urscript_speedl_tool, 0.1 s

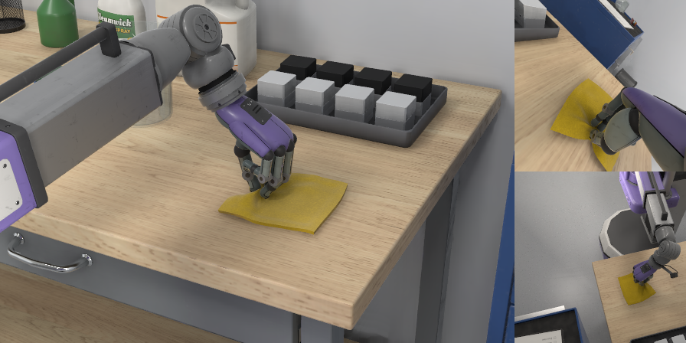R 2 573 1028, -7 100 3, 93 8 -36, 2, tips 15 35 122, 24 51 120, 7 52 123, -9 32 78, -18 33 70. Camera 1455, -1 47 88, 100 1 0

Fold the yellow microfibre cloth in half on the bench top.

speedl(in_tool([0.000, 0.038, -0.058, 0.62, 0.09, 0.05]), a=5)
rq_move(254)
set_thumb([0.006, 0.097, -0.027])
set_index([0.000, 0.000, 0.000])
set_middle([-0.008, -0.039, -0.015])
set_ring([0.000, 0.000, 0.000])
set_little([0.000, 0.000, 0.000])
